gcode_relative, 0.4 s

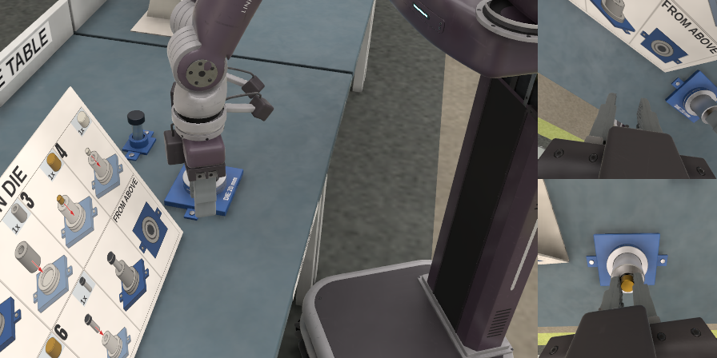R 471 -5 98, 0 0 -100, -31 -95 0, 19. L 504 189 151, 1 0 -100, 0 -100 0, 32. Base. Camera 607 899 781, -21 -74 -64, -97 25 3

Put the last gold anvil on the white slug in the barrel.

T1 G91 G1 X-0.1 Y-1.0 Z-5.4 A0.0 B0.0 C0.0 S10.6
